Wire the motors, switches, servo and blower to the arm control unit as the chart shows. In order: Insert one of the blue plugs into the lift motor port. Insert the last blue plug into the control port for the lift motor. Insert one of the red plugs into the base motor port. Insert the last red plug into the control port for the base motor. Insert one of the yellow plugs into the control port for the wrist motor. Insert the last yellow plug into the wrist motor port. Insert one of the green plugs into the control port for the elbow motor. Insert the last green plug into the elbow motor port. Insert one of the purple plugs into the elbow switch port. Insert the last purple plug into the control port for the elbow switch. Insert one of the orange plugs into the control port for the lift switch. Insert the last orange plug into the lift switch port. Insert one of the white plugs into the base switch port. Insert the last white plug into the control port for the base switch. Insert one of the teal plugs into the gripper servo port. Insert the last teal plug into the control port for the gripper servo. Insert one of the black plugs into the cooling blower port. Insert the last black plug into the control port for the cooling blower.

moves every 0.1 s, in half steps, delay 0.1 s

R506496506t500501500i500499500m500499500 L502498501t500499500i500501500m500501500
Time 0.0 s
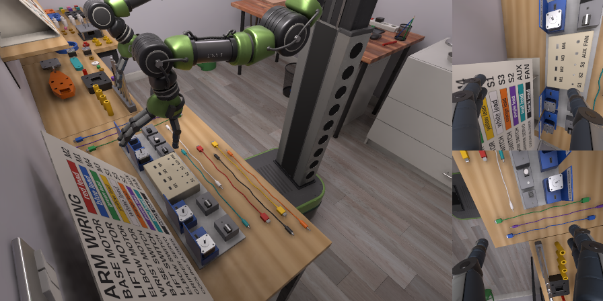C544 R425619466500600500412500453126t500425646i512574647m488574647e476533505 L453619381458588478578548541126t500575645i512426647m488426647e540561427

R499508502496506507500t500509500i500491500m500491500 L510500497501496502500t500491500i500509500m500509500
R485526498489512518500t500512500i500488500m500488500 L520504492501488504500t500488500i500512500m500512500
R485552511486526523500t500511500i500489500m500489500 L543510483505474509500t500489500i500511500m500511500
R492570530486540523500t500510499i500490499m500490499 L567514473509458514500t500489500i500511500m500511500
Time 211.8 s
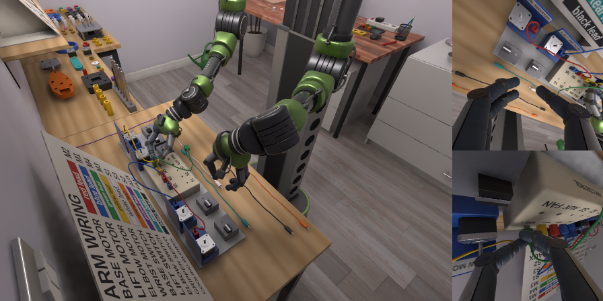C544 R446656402475554419593490464000t500493642i512495643m488513648e508586511 L502631360485598509411482541026t500522645i512479647m488479647e572586421

hold
R499508502
R497510505
R497512505
R497512505
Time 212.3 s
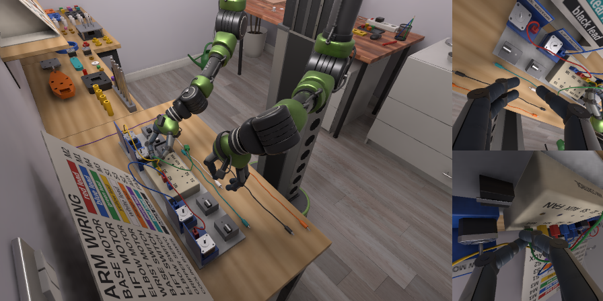C544 R446656402475553419593490464000t500493642i512495643m488513648e508586511 L502631360485598509411482541026t500522645i512479647m488479647e572586421

R497514505
R497516505
R499518504
R499520504
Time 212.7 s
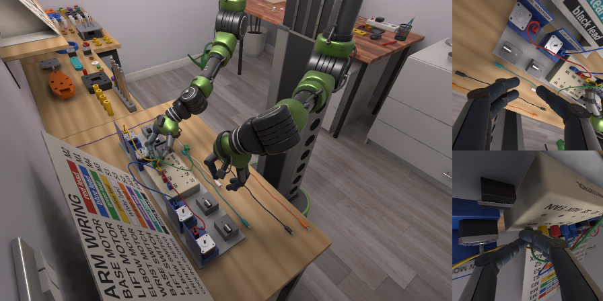C544 R446658402475553419593490464000t500493642i512495643m488513648e507586510 L502631360485598509411482541026t500522645i512479647m488479647e572586421

hold
hold
R499512504504500499500
hold
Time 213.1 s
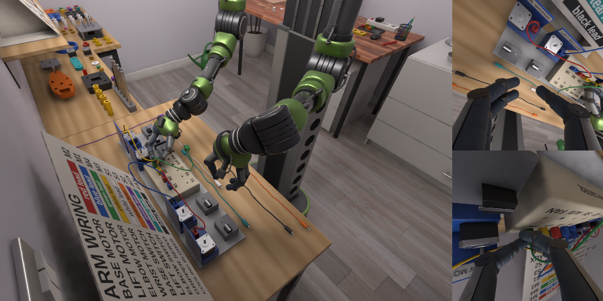C544 R446658402475553419593490464000t500493642i512495643m488513648e507586510 L502631360485598509411482541026t500522645i512479647m488479647e572586421

hold
hold
R501506502502500499500
R501500502t500519489i500489493
R500500500500500500500t500512494i500496497m500482492
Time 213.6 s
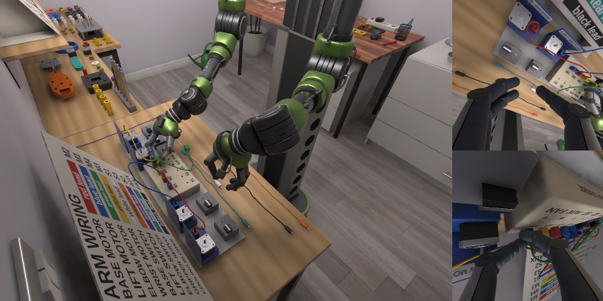C544 R446658402475553419593489465000t500493642i512495643m488513648e507586510 L502631360485598509411482541026t500522645i512479647m488479647e572586421

Rt500499500i500511502m500495497
R501500502t500490503i500520504m500503499
Rt500489503i500521504m500505499
Ri500520505
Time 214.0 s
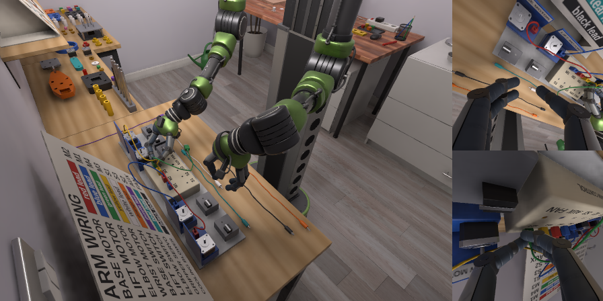C544 R445657402475553419593489464002t500489644i512501642m488515647e508586511 L502631360485598509411482541026t500522645i512479647m488479647e572586421

Ri500515504m500503499
Ri500505501
R501498502i500501500m500502500
R502492506i500499500m500500501
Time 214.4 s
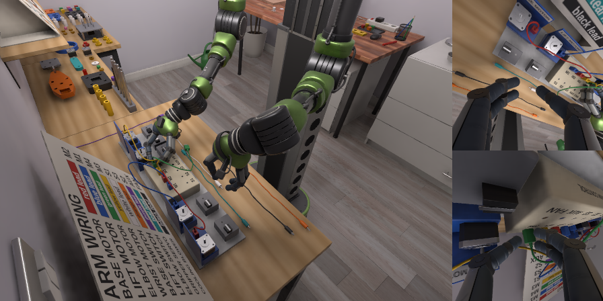C544 R445658402475553419593489465019t500482645i512518647m488518646e507586510 L502631360485598509411482541026t500522645i512479647m488479647e572586421

R503484510
R506470519
R509454529502500501500t500496500i500503500m500502500
R516446537510496505500
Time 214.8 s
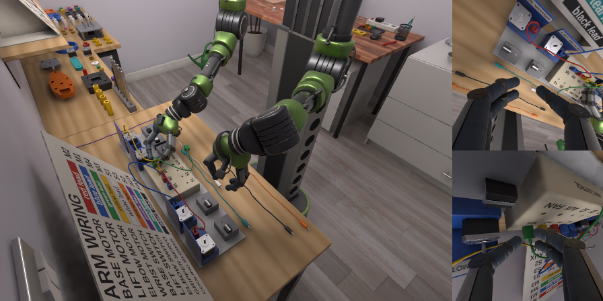C544 R446653405475554419593490464020t500481645i512518647m488518647e510586515 L502631360485598509411482541026t500522645i512479647m488479647e572586421

R521440540520492511500
R524446539532486515500
R528454535541480519500m500501500
R531466534551476522500
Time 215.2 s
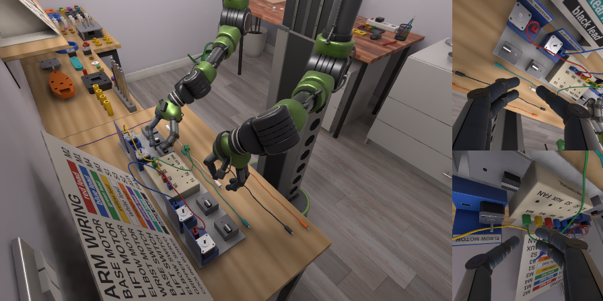C544 R450644412476565428596503471026t500478645i512521647m488520647e513585523 L502631360485598509411482541026t500522645i512479647m488479647e572586421

R532472536557472522500
R532484536561470521500
R529494535562470517500
R529514533563470514500
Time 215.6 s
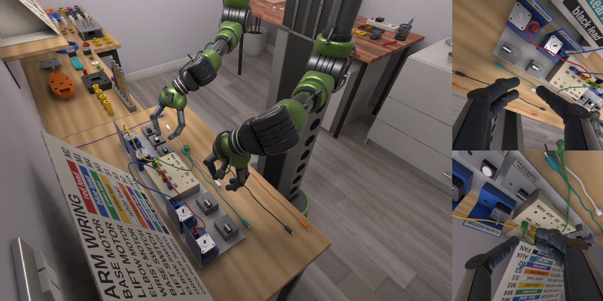C544 R456641418478585452597522493026t500478645i512521647m488521647e513585525 L502631360485598509411482541026t500522645i512479647m488479647e572586421

R525528528564470510500
R522546525566470505500
R521552521568472502500
R518552519567472500500
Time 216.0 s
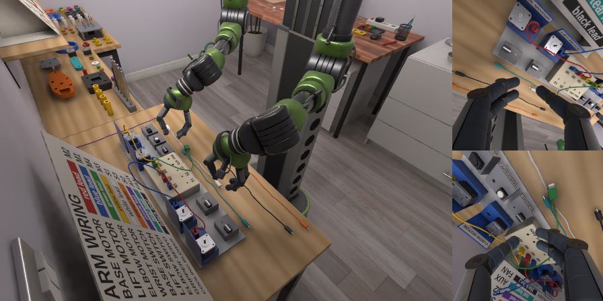C544 R460648423480597485595523520026t500478645i512521647m488521647e510586518 L502631360485598509411482541026t500522645i512479647m488479647e572586421

R520544519566470498500
R518536519566468497500
R521526521564468497500
R520516519563466495500
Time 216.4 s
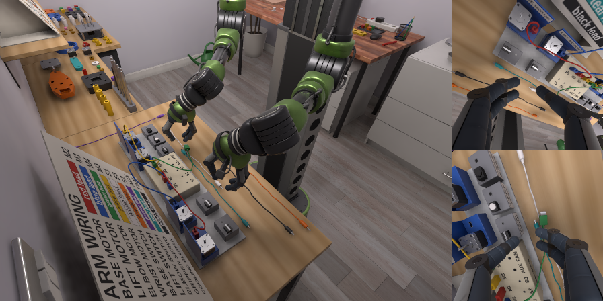C544 R463656427481596521589508544026t500478645i512521647m488521647e507586506 L502631360485598509411482541026t500522645i512479647m488479647e572586421

R520508517563466493500
R517504514558468493500
R514504510554470492500
R511508509544476493500
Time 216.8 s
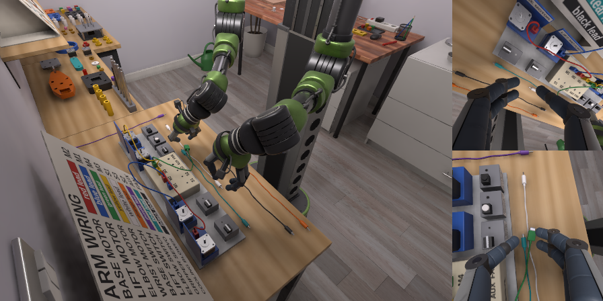C544 R466657431477583551578485560026t500478645i512521647m488521647e506584495 L502631360485598509411482541026t500522645i512479647m488479647e572586421

R510510505534480494500
R507514504520488496500
R504514505510494499500
R501510504
